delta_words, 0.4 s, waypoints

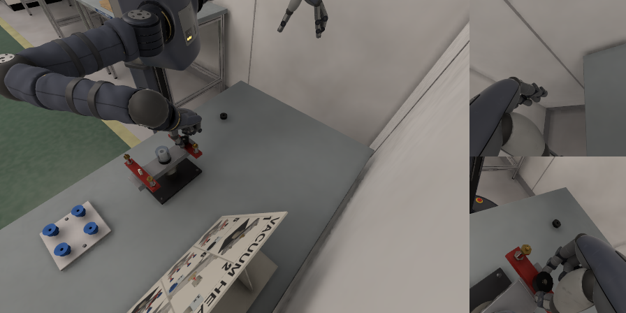R -136 469 432, 0 100 0, 34 0 94, 13, tips 12 27 125, 17 65 126, 6 45 69, -10 42 62, -21 41 56. L 209 274 717, 0 100 0, -97 0 23, 96, tips 15 12 123, 21 -106 124, 4 -106 125, -13 -107 122, -28 -104 102. Base. Camera 587, 2 78 62, 100 -3 0

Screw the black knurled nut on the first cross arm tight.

R right 0 open 6t498497500i502504500m500499499r500500500l500500500 L right 0 B500500500
